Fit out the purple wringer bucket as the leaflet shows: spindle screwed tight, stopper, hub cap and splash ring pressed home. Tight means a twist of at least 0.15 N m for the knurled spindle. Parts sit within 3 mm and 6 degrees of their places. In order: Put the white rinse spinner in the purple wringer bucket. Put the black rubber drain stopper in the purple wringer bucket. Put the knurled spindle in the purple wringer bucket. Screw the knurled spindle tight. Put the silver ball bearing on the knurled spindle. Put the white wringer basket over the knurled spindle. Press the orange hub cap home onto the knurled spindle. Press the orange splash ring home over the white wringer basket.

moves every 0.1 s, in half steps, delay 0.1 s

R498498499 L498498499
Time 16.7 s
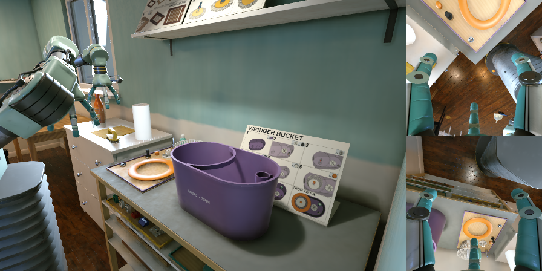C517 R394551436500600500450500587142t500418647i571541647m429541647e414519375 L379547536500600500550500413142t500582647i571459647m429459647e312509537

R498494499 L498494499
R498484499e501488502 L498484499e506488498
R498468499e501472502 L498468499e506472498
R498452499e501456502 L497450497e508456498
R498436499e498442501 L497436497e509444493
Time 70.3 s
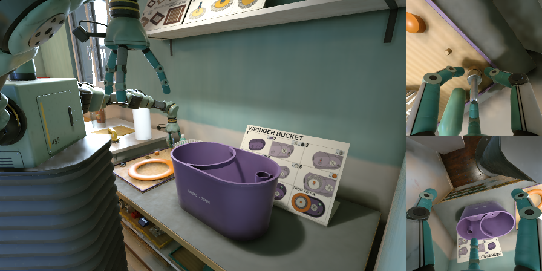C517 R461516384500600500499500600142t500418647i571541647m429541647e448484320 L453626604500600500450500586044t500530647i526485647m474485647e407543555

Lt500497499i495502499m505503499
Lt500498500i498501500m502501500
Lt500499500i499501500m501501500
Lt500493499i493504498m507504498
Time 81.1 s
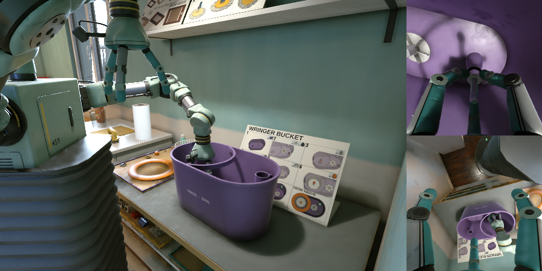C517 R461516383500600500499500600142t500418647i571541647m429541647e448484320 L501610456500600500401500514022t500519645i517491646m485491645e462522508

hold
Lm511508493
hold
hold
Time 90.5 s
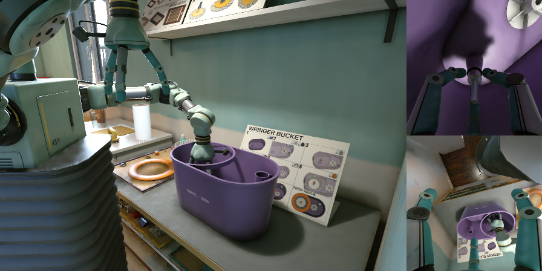C517 R461516383500600500499500600142t500418647i571541647m429541647e448484320 L501610456499600500550500413035t500526646i522487646m478487646e461530511

L498498499502338499500
L498498499502338499500
L498496499502338499500
L498496499500338500500
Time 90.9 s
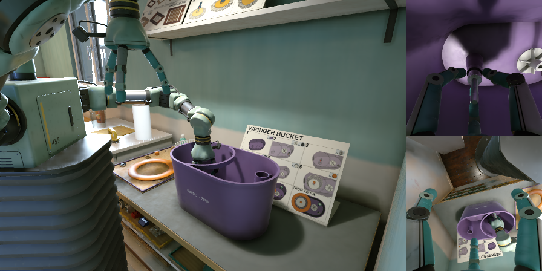C517 R461516383500600500499500600142t500418647i571541647m429541647e448483320 L501610456500600500598500480035t500526646i522487646m478487646e460535512

L498496501500338500500
L498496501500338500500
L498498501500340500500
L498498501500340500500
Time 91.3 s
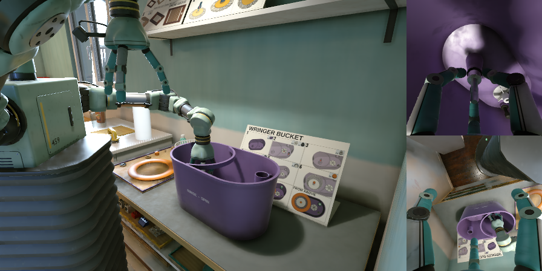C517 R461516383500600500499500600142t500418647i571541647m429541647e448483320 L501610456500600500580500561035t500526646i522487646m478487646e459540513

L498500501500342500500
L498498501500356500500
L498498501500380500500
L498498499500418500500
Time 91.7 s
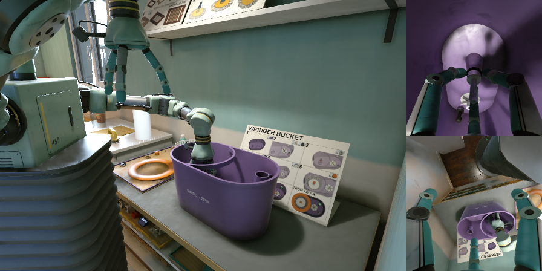C517 R461516383500600500499500600142t500418647i571541647m429541647e448483320 L501610457500600499511501599035t500526646i522487646m478487646e458545513

hold
hold
hold
hold
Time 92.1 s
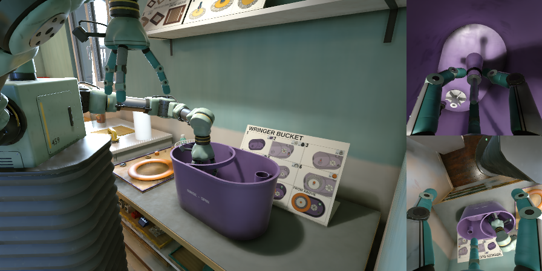C517 R461516383500600500499500600142t500418647i571541647m429541647e448483320 L501610456500600499485501599035t500526646i522487646m478487646e458548513

hold
Lt500497500i497502500m503502500
Lt500496500m504502500
Lt500496500i497502500m504502500
Lt500496500i497502500m504502500
Lt500498499i497502499m503502499
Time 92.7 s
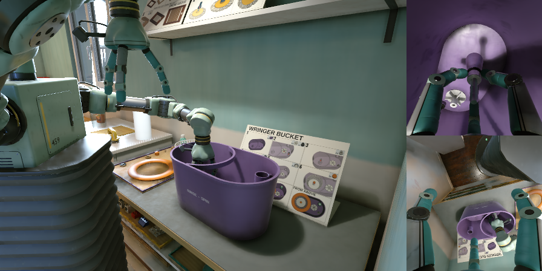C517 R461516383500600500499500600142t500418647i571541647m429541647e448483320 L501610456500600499484501599028t500522646i519489646m481489646e458548513

Lt500495498i493504497m507504497
Lt500492497i490506495m510506495
hold
L498496501502504499500
L498496501502528499500
L498496501500560500500
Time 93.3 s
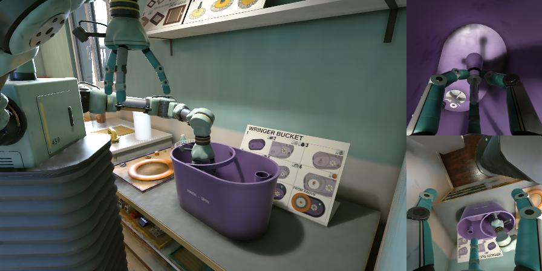C517 R461516383500600500499500600142t500418647i571541647m429541647e448483320 L501610456500600500485500599022t500519646i517490646m484490646e458548513

L498496501500600500500
L498496501500630500500
L496496501500650500500
L496498501500658500500
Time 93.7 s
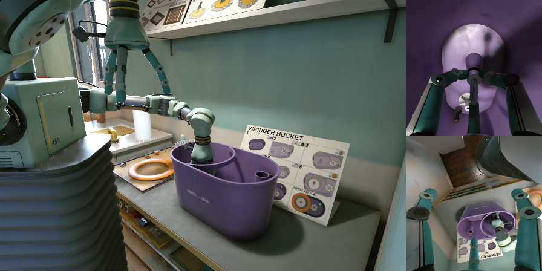C517 R461516383500600500499500600142t500418647i571541647m429541647e448483320 L501610456500600500525500597022t500519646i517490646m483490646e459545513

L496498501500662500500
L496498501500662500500
L498498501500662500500
L498498501500662500500
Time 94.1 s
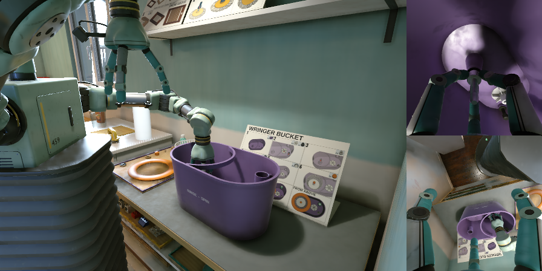C517 R461516383500600500499500600142t500418647i571541647m429541647e448483320 L501610456500600500589500546022t500519646i516490645m483491646e460539512

L498498501500664500500
L499498502500664500500
L499498502500664500500i493507496
L499496502500664500500
